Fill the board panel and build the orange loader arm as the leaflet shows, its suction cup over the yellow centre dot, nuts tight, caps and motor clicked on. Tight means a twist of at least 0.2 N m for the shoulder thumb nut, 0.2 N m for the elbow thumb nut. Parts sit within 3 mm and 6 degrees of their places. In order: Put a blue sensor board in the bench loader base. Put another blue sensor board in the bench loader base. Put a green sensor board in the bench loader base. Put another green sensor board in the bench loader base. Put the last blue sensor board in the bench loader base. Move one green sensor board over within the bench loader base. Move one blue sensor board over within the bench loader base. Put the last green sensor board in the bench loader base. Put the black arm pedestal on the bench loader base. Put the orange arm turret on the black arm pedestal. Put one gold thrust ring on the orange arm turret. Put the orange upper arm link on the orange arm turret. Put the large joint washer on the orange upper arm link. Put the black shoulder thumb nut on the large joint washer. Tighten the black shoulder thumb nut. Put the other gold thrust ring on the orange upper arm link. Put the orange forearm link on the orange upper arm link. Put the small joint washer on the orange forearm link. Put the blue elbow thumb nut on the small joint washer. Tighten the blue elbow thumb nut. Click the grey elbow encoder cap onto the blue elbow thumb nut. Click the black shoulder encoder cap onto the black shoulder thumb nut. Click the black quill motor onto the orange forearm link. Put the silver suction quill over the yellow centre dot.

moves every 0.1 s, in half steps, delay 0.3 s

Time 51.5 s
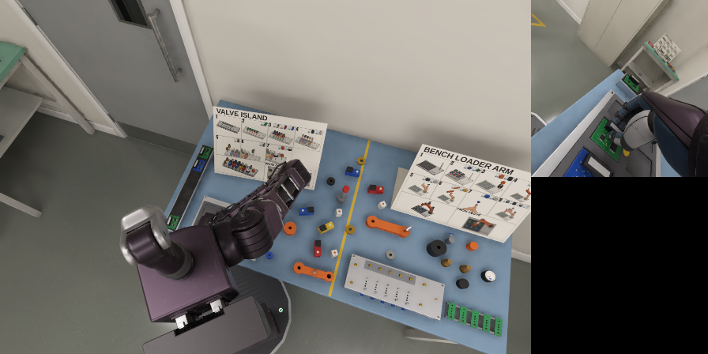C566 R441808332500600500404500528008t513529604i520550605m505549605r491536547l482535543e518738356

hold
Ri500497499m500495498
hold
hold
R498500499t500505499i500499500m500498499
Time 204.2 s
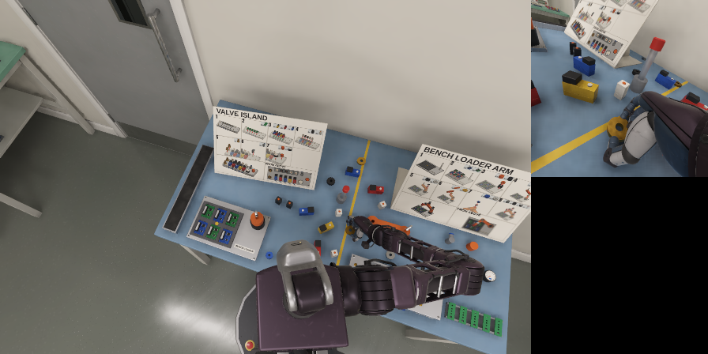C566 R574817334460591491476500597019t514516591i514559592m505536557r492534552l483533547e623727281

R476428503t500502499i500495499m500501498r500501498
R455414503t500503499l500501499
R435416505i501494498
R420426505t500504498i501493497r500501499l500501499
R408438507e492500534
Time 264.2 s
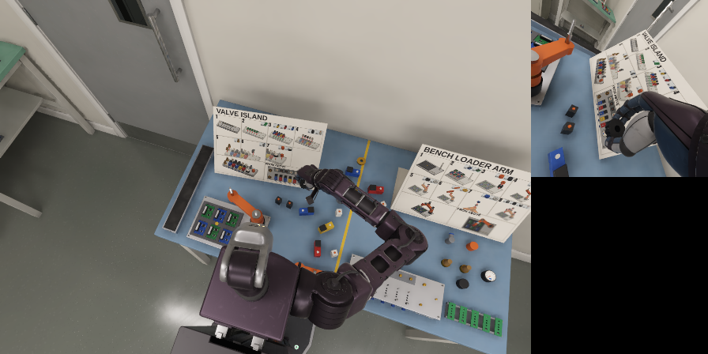C566 R528774365501600501434500575026t513519604i520558605m505559605r492535547l482535543e591725302

R462492478500460500500
R464494478498460501500
R462494478498460501500
R463492480500462500500
R462494478500460500500t501520494i499489497r499501499
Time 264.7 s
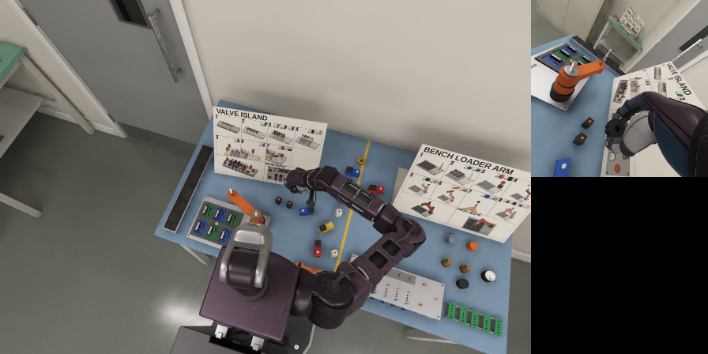C566 R519773359501600500412500548026t513519604i520558605m505559605r492535547l482535543e588724306

R462494478500460500500
R462492478500460500500
R462492478500462500500
R462494478498462501500
R462494478498460501500
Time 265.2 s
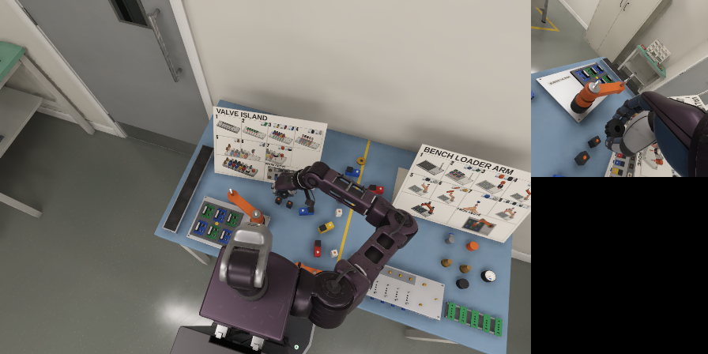C566 R509771354500600500401500514026t513519604i520558605m505559605r491536547l482535542e583724312

R462494478500460500500
R464494479500462500500
R464494478500462500500
R462496478500460500500e463494530
R460498479499460498500e460484535
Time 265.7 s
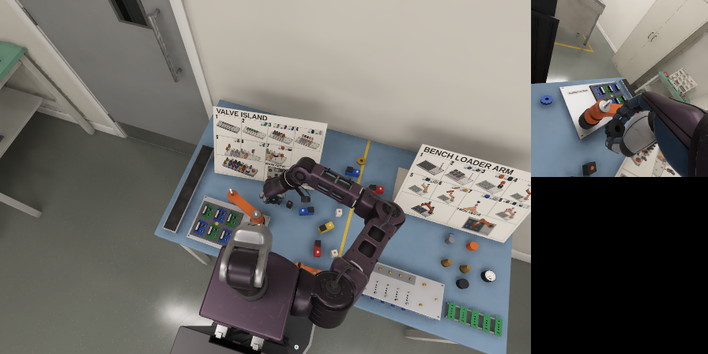C566 R500770349500600500402500479026t513519604i520558605m505559605r491536547l481535542e576724319

R462500478499462498500e461474537
R464500479500462500500e462472534
R467504481500466500500e463476530
R472508483500472500500e466480525
R479512487500480500500e474488516
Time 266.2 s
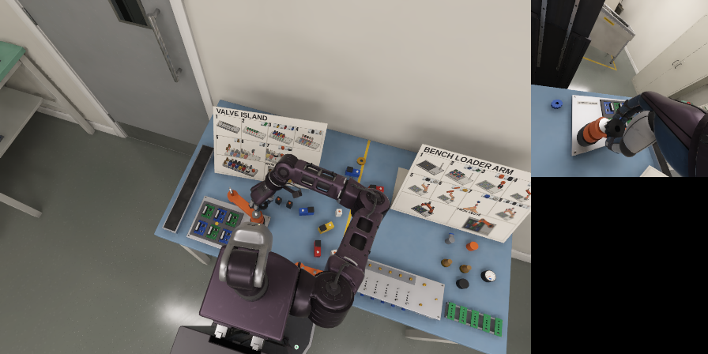C566 R492769344500600500413500450026t513519604i520558605m505559605r491536547l481535542e568721326

R488512493500488500500e482494510
R493508496e491496505
R498504499500498500500
hold
hold
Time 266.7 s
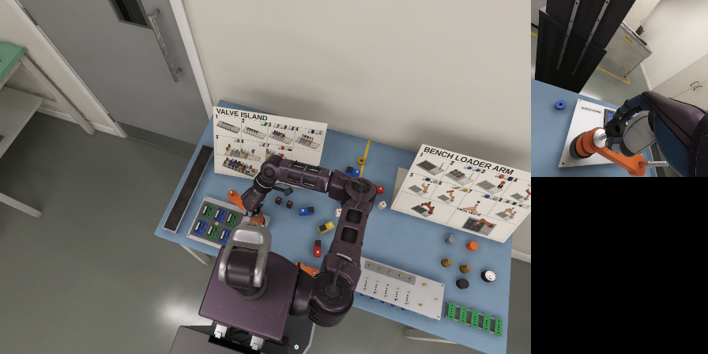C566 R486771340500600500427500432026t513519604i520558605m505559605r491536547l481535542e560717331

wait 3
R498502499
R498506501
R499510502
R499510502
R498512501
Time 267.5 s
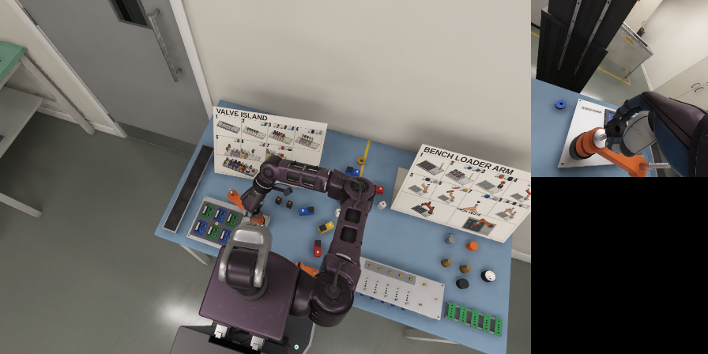C566 R486772340500600500427500431026t513519604i520558605m505559605r491536547l481535542e560717331

R498512499
R498512499
R498512499
R498512499
R498510499t502519495m500490496
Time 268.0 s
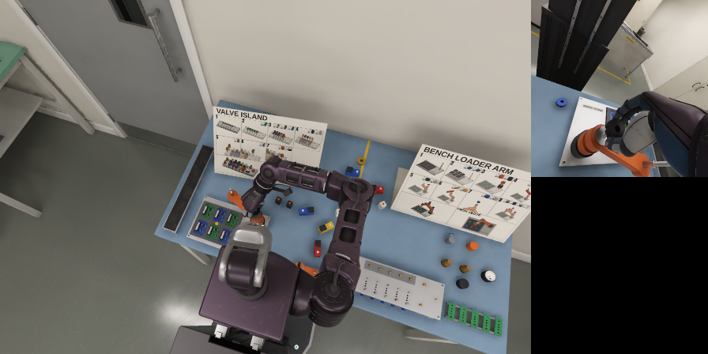C566 R486775341500600500427500431026t513519604i520558605m505559605r491536547l481535542e559719331

R498510499
R498512499
R498512499
R498512499
R498512499
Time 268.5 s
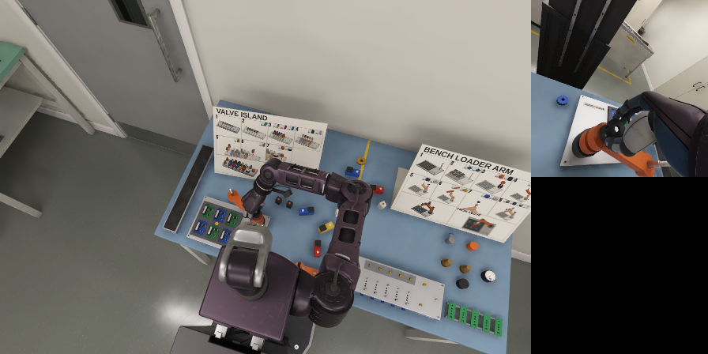C566 R486778341500600500427500431027t513519604i520558605m505558605r491536547l481535542e558720331

R498508499
R498498499
hold
R498500501
hold
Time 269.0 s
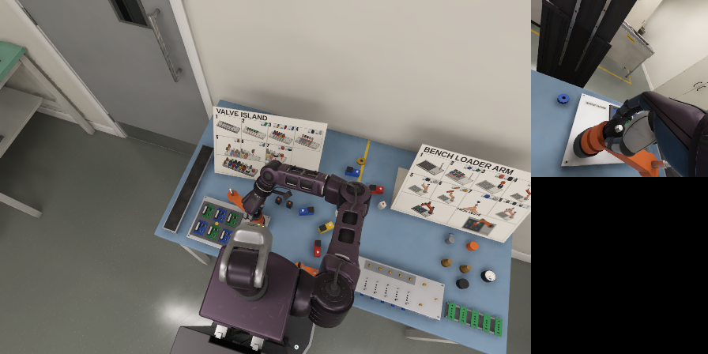C566 R486781341500600500427500431026t513519604i520557605m505558604r491536547l481535542e558722330

hold
hold
R498500501500516500500
R498500501500536500500
R500500500502558499500
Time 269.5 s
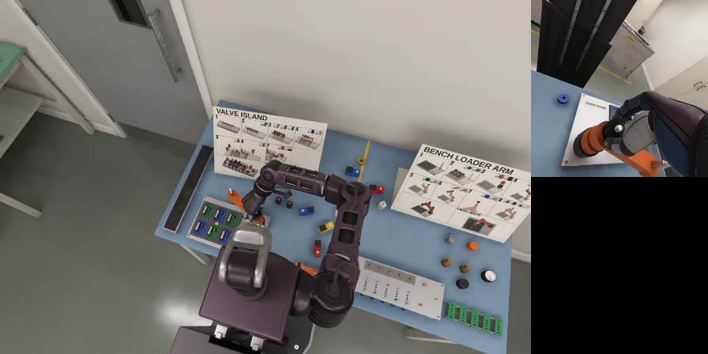C566 R486780341500600500427500431027t513519604i520557605m505558605r491536547l481535542e558722330

R500500500502574499500
R500500500500582500500
R500500500501582502500
R502500499501582502500
R502500499500584500500
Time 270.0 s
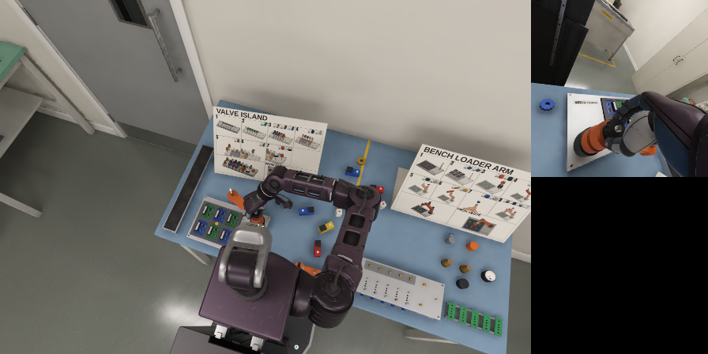C566 R486780341501600501405501469027t513519604i520557605m505558605r491536547l481535542e568722325

R502500499500584500500
R502500499500582500500
R502500499500568500500
R502500499502552499500
R502500499502530499500t504519495i498488497
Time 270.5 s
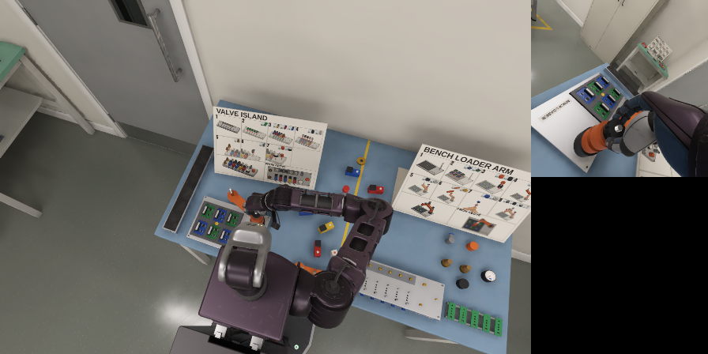C566 R486780341500600500408500540026t512519604i520558605m505559605r491536547l481535542e573732316

hold
hold
hold
Rt501514496i498491497m500493497
Rt500505499i499497499m500497499
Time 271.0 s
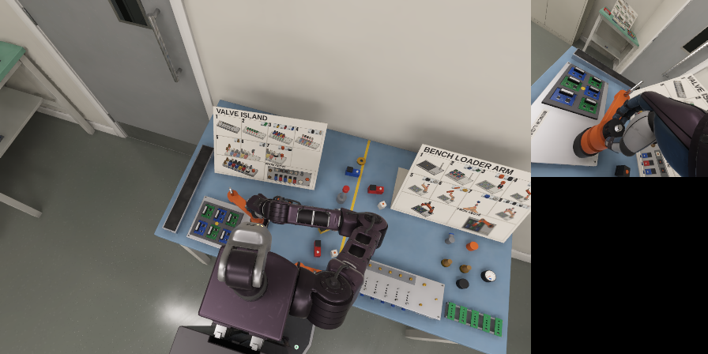C566 R486780341499600500425499567027t514520604i520558605m505559605r491536547l481535542e571738313

Rt500499500i500501500m500501500
Rt500497500i500503500m500503500
Rt500495500i500504500m500504500
Rt499483500i500513500m500514500r500499504l500499503
Rt499474499i500527499m500522501r500499503
R498500499i500522499r500498506l501498505
Rm500516500r500500503l501499502
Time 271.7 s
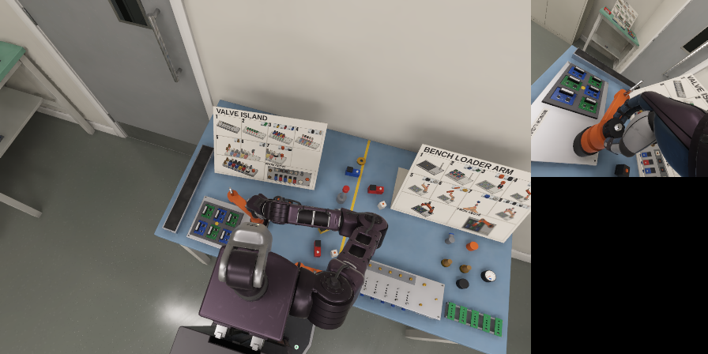C566 R487780341500600500425500566033t514517604i520562605m506563605r491536547l481535542e571738313

Rt500494499i500504499m500508499r500500503
Rl500500501
Rr500500502
hold
R500500487l500500501
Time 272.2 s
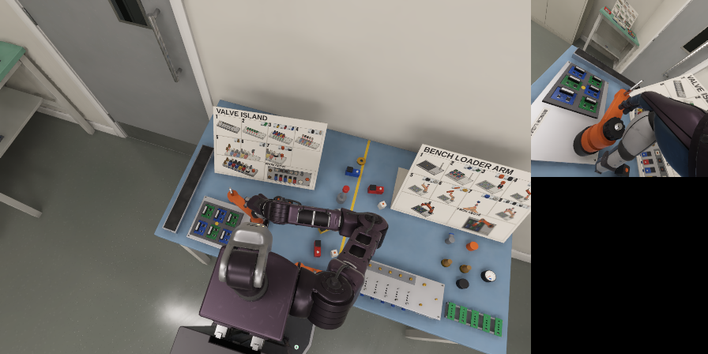C566 R487780341500600500425500566081t513490603i520588604m506589606r491535553l482533547e571738313

R503500470r500500501l501500501
R509500462l501500501
R517500468r500499501l501500501
R522500483l500500501
R523500499
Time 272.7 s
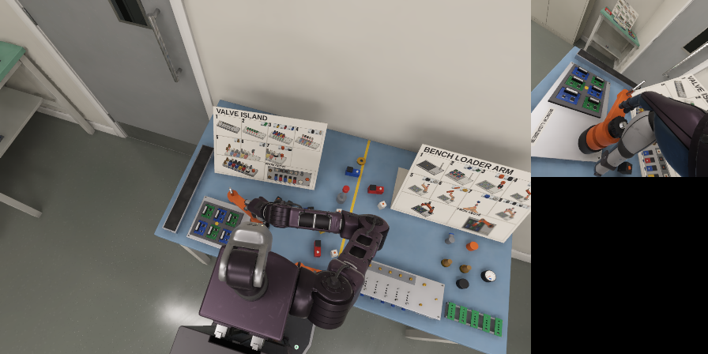C566 R488780336500600500425500566081t513489603i520589604m506589605r491535555l482533549e572739310

R522500512m499499500
R526500517m498496501
R530500516m497494501
R533500511i497495502m498494501
R532502503i496491504m499495501
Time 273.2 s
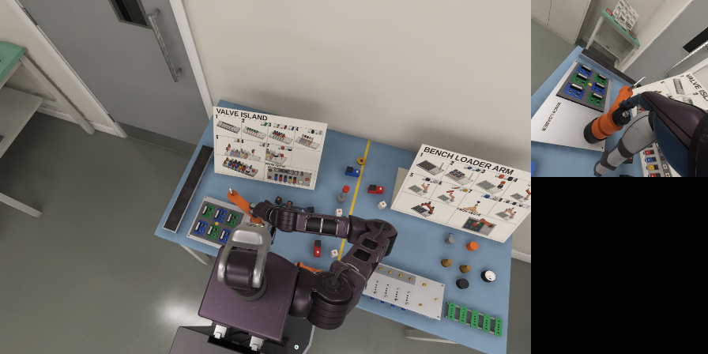C566 R492780335500600500425499566081t513489603i522592603m507594604r491534555l482533550e577738308

R527502494i496488505m501500500
R519502482i499486506
R511502474i500486505m501502500
R501502470i502489504
R491500469i503494502
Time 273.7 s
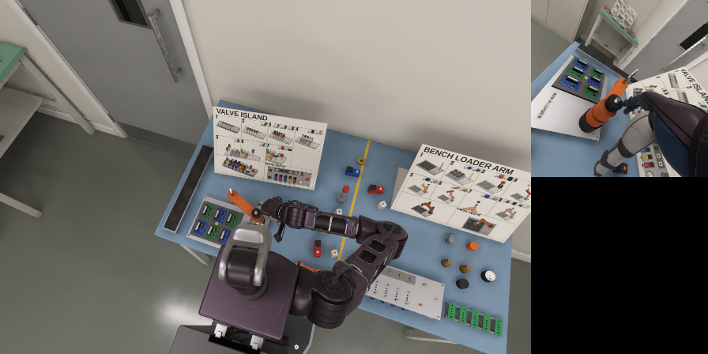C566 R500780337500600501425499567081t513489603i517594602m505588605r491534555l482533550e582735305

R484500474i503503499
R480500475i502506498
R474500477i501507498
R469502480m502503499e479512513
R465502488m503506499
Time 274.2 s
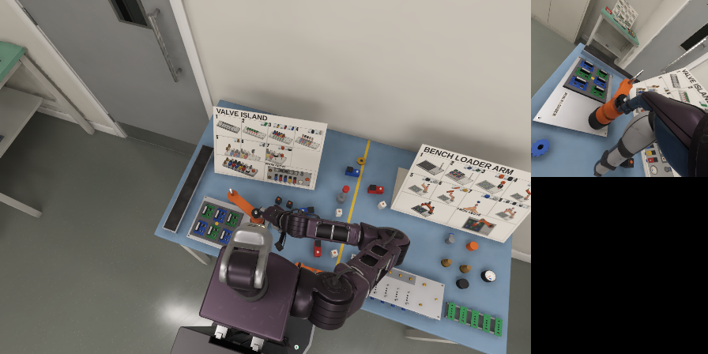C566 R499780330500600501426499567081t513489603i519583606m502587606r491534555l482533550e583737301

R466502498m503510498
R471504509m504513498
R479504519m503514498
R489502524m501512498
R496500528
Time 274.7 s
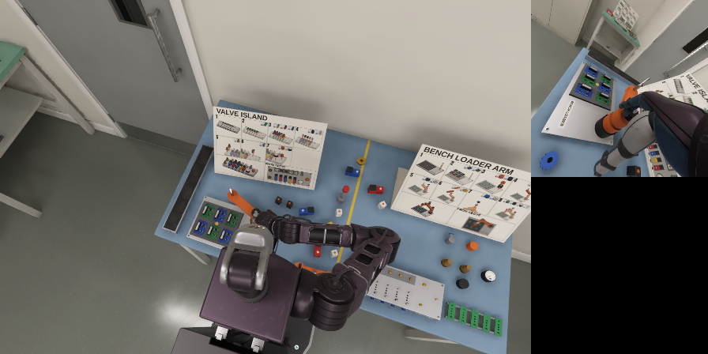C566 R492780327500600501425499566081t513489603i520589604m507585606r491534555l482533550e577740304

R504498528m499502499
R508500527m498499500
R514500525m498496501
R522502523m497495501
R529502518m497494502
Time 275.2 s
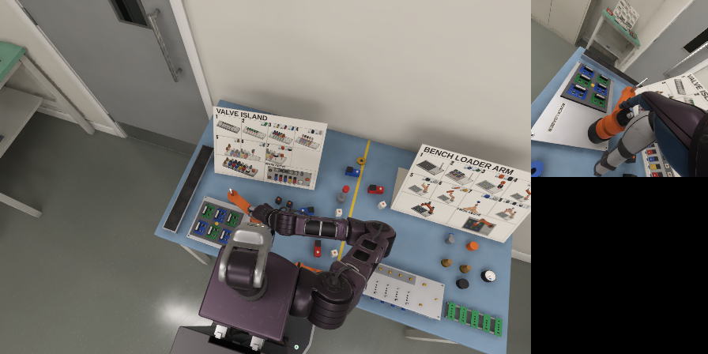C566 R492780333500600500425500566081t513489603i521590604m508597603r491534555l482533550e576739307

R533502511i496495502m497494501
R532502501i496491504m499496501
R527502492i496488505
R519502482i499486505
R511502474i500487505
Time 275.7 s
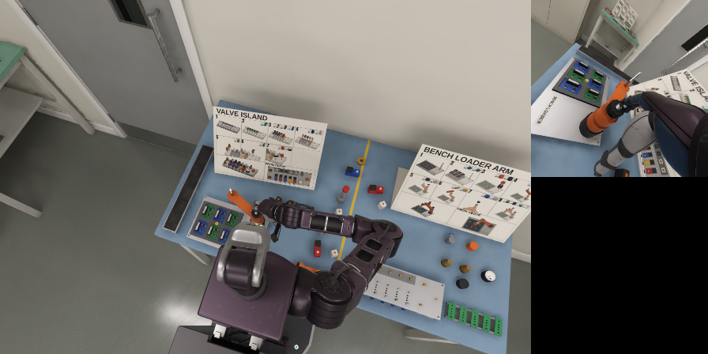C566 R497780337500600501425499566081t513489603i521598600m505590605r491534555l482533550e580736306

R501502468i502489504
R490500467i503494502
R485500471i502499500
R482502474i502506498
R474502477i501508498m502501500
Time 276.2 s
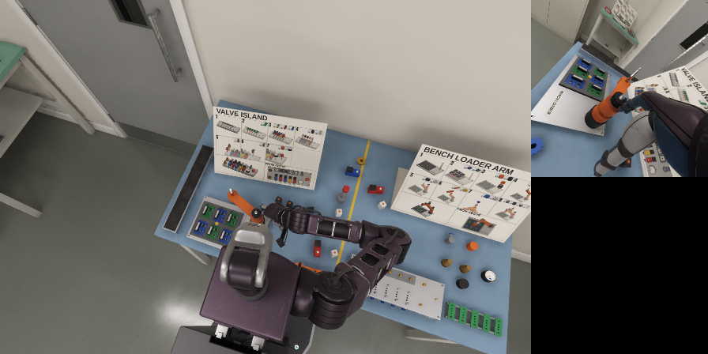C566 R500780332500600501425499567081t513489603i518582606m505589605r491534555l482533550e584736301

R469502480m503503500
R465502488m505506499
R465502496m505509499e475508520
R471504509m504512498
R478502517m502513498
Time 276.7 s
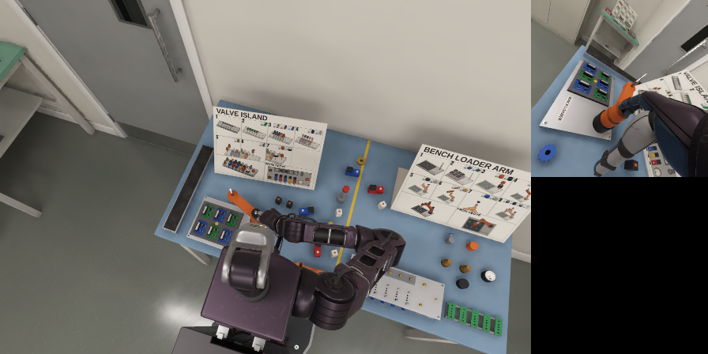C566 R496780327499600501426499567081t513489603i520589604m504581606r491534555l482533550e580740302

R489502524
R496500526m500506498
R504500528m499502499
R508500527m498499500
R516500524m498497501
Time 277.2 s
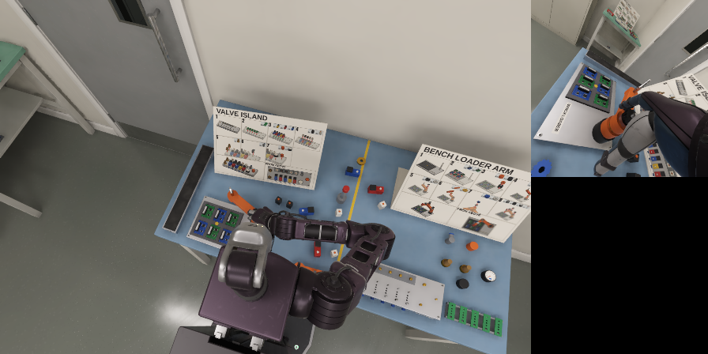C566 R491781331500600500425500566081t513489603i520589604m509596604r491534555l482533550e576740306

R522500523m497495501
R529502518m497494502
R531502512i497494502m497494502
R530502501i496491504m498496501
R526502490m500498500
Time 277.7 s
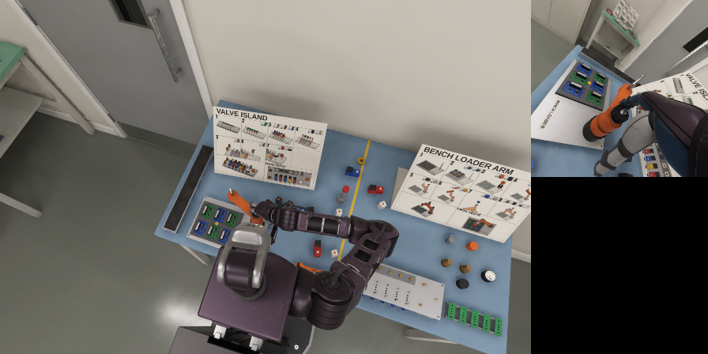C566 R494781336500600500425500566081t513489603i523595602m507594604r491534555l482533550e578738307

R519502482i499488505
R511502474i500485506
R501502468i502486505
R492502467i503490503m500501500
R488500474i503497501
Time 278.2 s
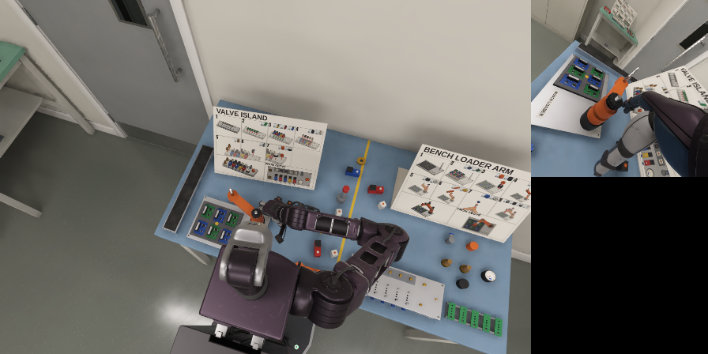C566 R500781336500600501426499567081t513489603i516593603m505589605r491534555l482533550e583735303

Ri502505499
Ri501508498
hold
Ri500505498m502501500
R494500495i501505498
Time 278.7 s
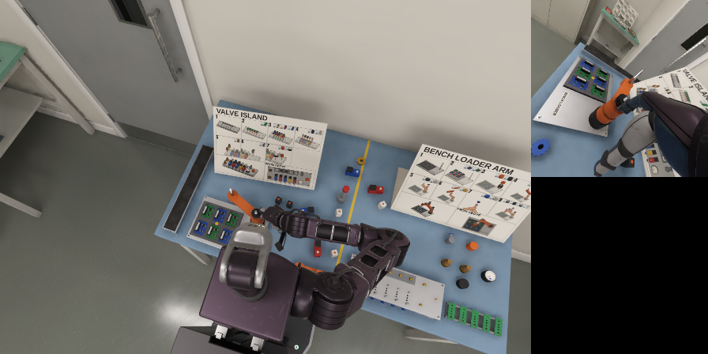C566 R500781331500600500425500567081t513489603i520585606m504589605r491534555l482533550e583737301

R486500490i501506498
R478500482i501506498m502501500
R471502480i501506498m503503500
R466502485i501505498m504505499e477512515
R465502494i500502499m504509498
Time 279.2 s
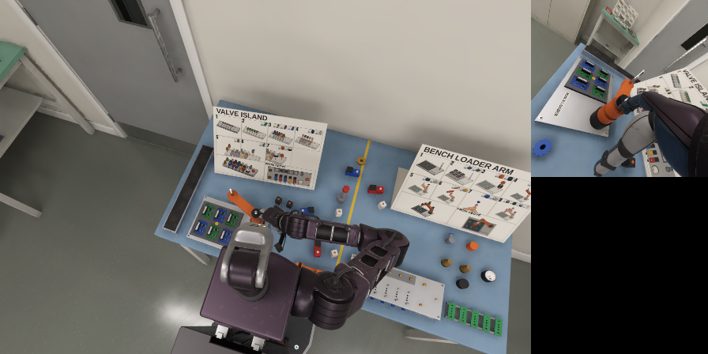C566 R499781330500600501426500567081t513489603i520587605m503587606r491534555l482533550e583737301

R468502504i500499500m503511498
R477502513m501512498
R486502521m501510498
R492500523m500504499
R499500525
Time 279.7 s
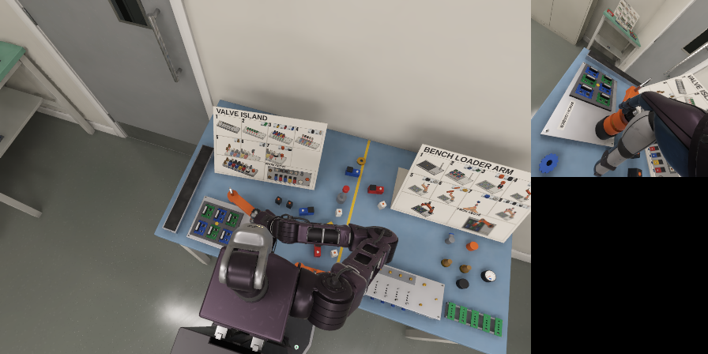C566 R492781327500600500425499566081t513489603i520587605m508589605r491534555l482533550e577741304

R506500527m498499500
R512500526m498497501
R520500525i499504499m497495501
R528502523i498504499m497494501
R532502517m497494501
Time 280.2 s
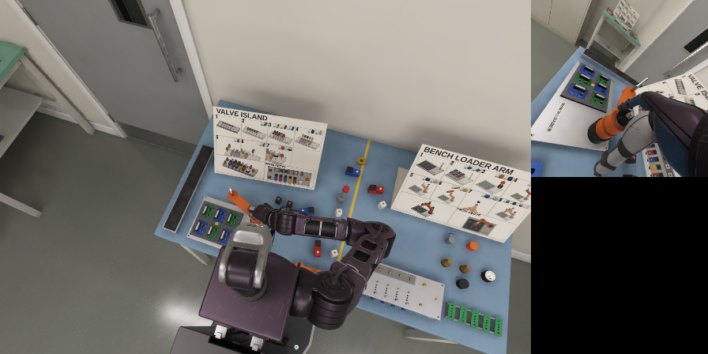C566 R491781333500600500425500566081t513489603i521586605m509596604r491534555l482533550e576740307

R534502508i496496502m497494501
R530502497i495492503m498496501
R523502487i496489505m500499501
R516502476i498488505m501501500
R508502470i500488505
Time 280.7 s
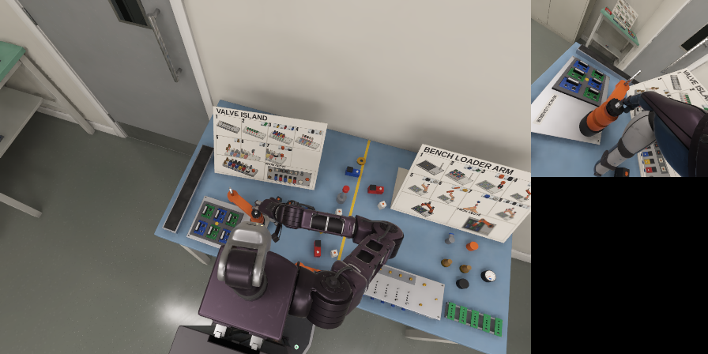C566 R497781338500600501425499566081t513489603i521598600m505589605r491534555l482533550e580736306

R496502468i503488505
R488502466i504492503
R479502467i505496501
R475500474i502502500
R470500478i501506498
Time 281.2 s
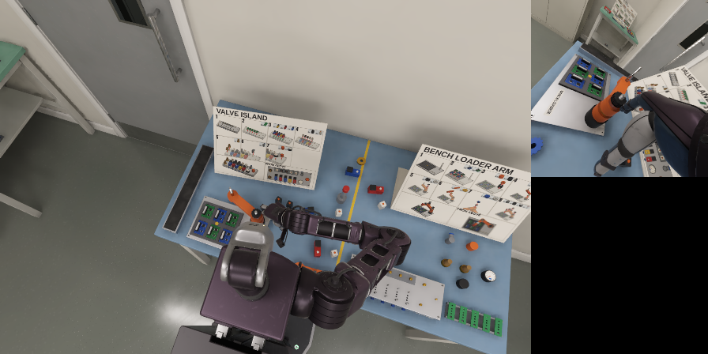C566 R501781332500600500426499567081t513489603i516584606m505590605r491534555l482533550e584736301

R466502483m503505500
R466502492i501507498m503508499
R467504502m503512499
R474504512m503513498e481500520
R483502520m501514498
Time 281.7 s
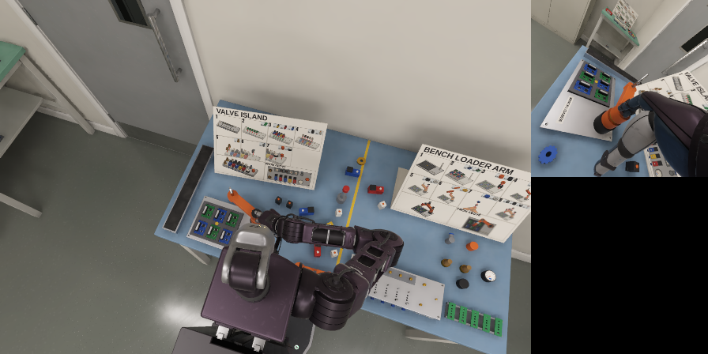C566 R495781327500600501426499567081t513489603i520586605m505581606r491534555l482533550e579741302

R493500525m500510498
R500500527
R506500527m498501499
R510500526m498498500
R511500530m497496501
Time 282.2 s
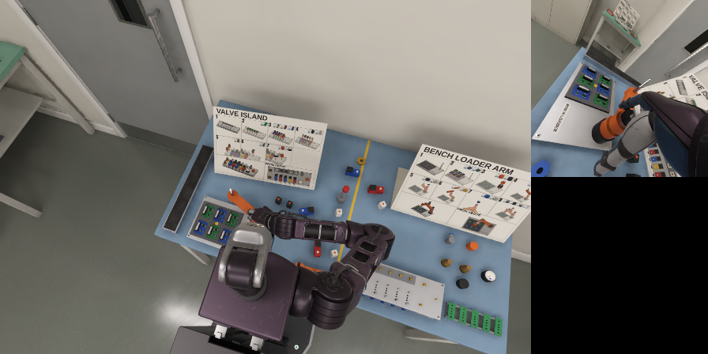C566 R491781331500600500425500566081t513489603i520589604m509597604r491534555l482533550e576741306

R508500533i498499500m497495501
R489502526i497498501m498495501
R467504516i497497501m500496501
R459502508
R466500506
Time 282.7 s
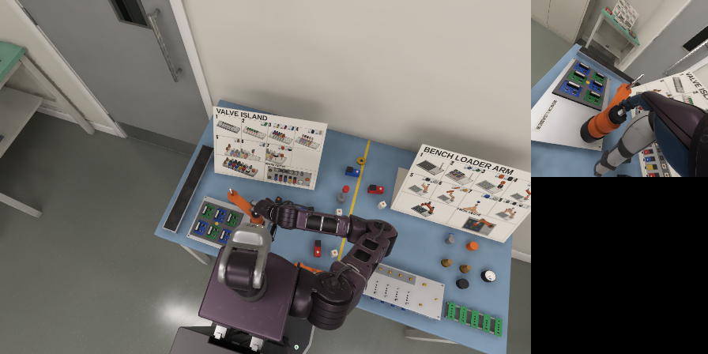C566 R493781338500600500425500566081t513489603i521590604m505593604r491534555l482533550e577738307

R482500501i501501500
hold
hold
hold
hold
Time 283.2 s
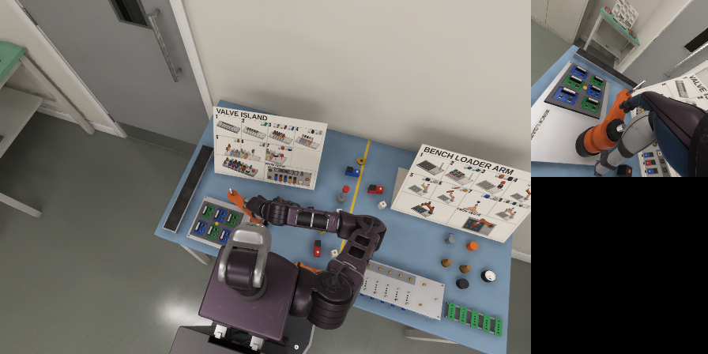C566 R486782340500600500425500566081t513489603i520590604m505590605r491534555l482533550e570740311

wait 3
R498502501
hold
hold
Rt500501500i500499500m500499500
R499500502t500512501i500488501m500488500
R499500504500496500500i500486501
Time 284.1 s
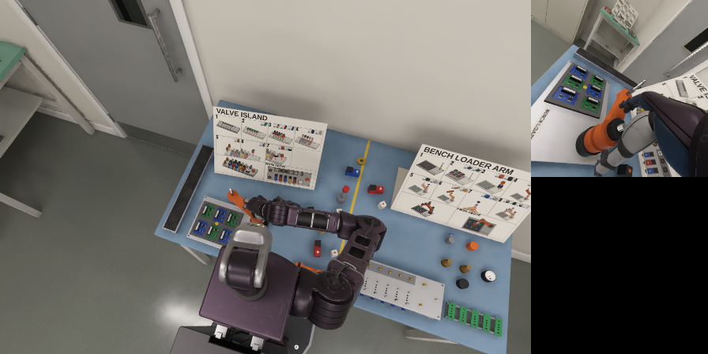C566 R486782340500600500425500566081t513489603i520590604m505590605r491534555l482533550e570740311

R499500504500480500500t500514501i500487501m500488500
R498500501499460498500t500512500i500488500m500488500
R498500499499436498500t500506500i500495500m500488500
R499500498500416500500t500506500i500497500m500495500
R500498500498406501500t500501500
R499498502498404501500t500507500i499496500m500499500
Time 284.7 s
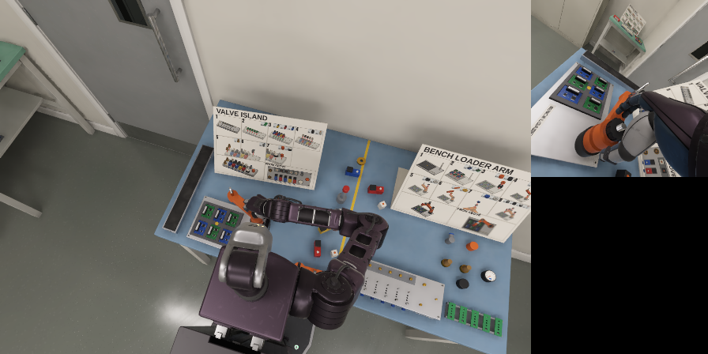C566 R486782340501600500414500550052t513507605i520571606m505573605r491534555l482533550e572734315

R497498503500404500500t500503500i500497500m500498500
R494498502500404500500t500507499i500497499m500496499
R496498499498404501500t500499500i500499500m500499500
R495498497498406501500
R497498497498422501500
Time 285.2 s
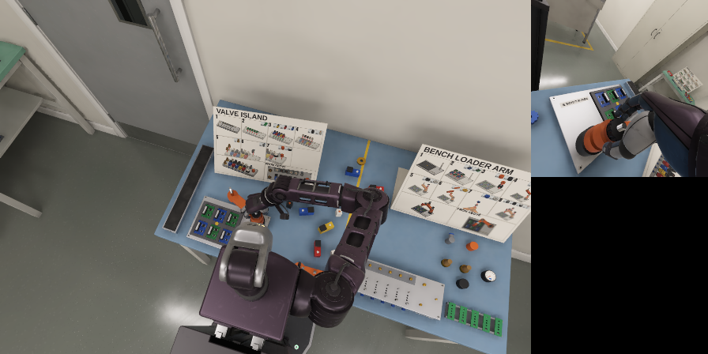C566 R487782341501600501404501471042t513513605i520567606m505568605r491534555l482533550e565720327

R498498499500442500500t500499500e453488523
R498500499500468500500
hold
hold
hold
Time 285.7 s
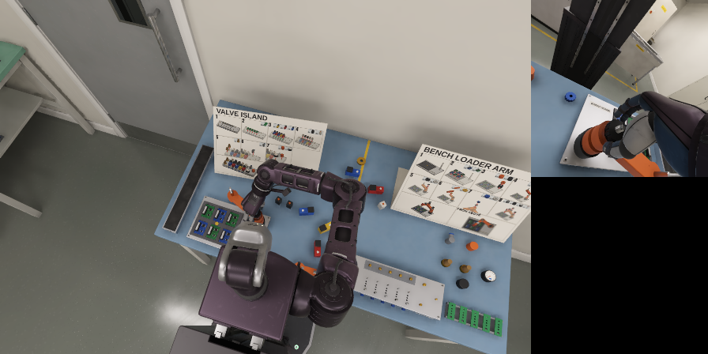C566 R486782340500600500441500420042t513512604i520566606m505567605r491534555l482533550e554720332

R500500500
Rt500505500i500495500m500495500
hold
Rt500505500i500494500m500495500
Rt500504500i500494500m500495500
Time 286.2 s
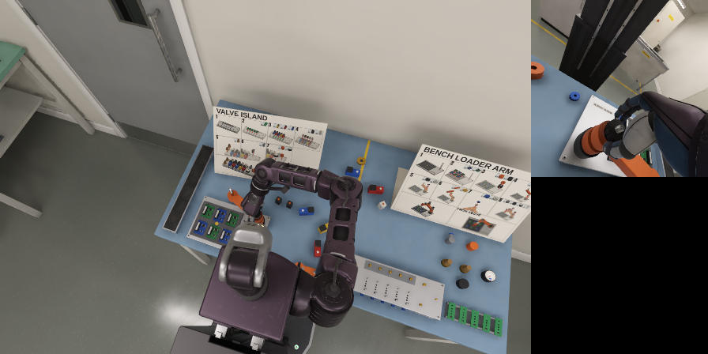C566 R486782340500600500445500417042t513512604i520566606m505567605r491534555l482533550e553720333

Rt500499500i500494500m500495500
Ri500494500m500495500
Rt500501500i500498500m500499500
Rt500508499i500496499m500497499r500500499
Rt501515497i499493497m500495497r500500497l501500498
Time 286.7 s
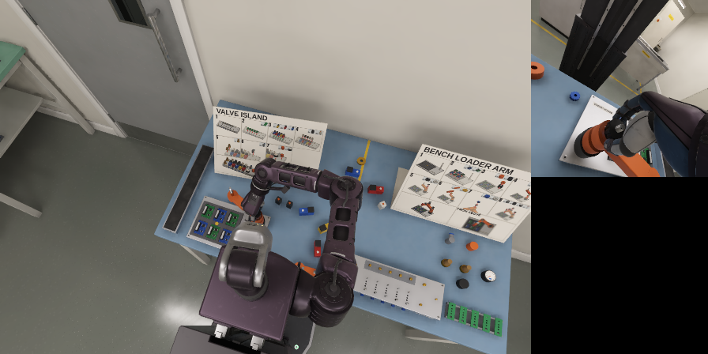C566 R486782340500600500445500417030t513515605i520558606m505559606r491534555l482533550e553720333

Rt501518496i499491497m500492497
R498498499502502499500
R498498499502516499500i499490497m499491497r500500498l501500498
R498498499500536500500r500500498
R498498499500558500500r500500498l500500498e545496484
R500500500500576500500t502517496i498491498r500500498l500500498
